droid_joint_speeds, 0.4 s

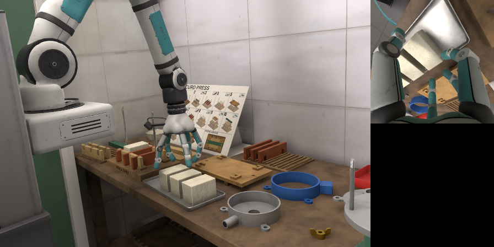R joints 6 28 134 -10 19 18, 420 -48 89, -1 -5 -100, 97 -24 0, 92, tips 0 -91 146, 41 -13 147, 19 27 148, -22 31 148, -111 -36 130. Torso joints 754. Base. Camera -243 -822 423, 65 73 -21, 73 -68 -9

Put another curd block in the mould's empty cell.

[0.00, 0.00, 0.00, 0.00, 0.00, 0.00, 0.49, 0.000, 0.000, 0.000, 0.000, 0.000, 0.000, -0.009, -0.010, -0.002, 0.008, -0.014, 0.000, 0.000, 0.000, 0.000, 0.000, 0.000, 0.000, 0.000]
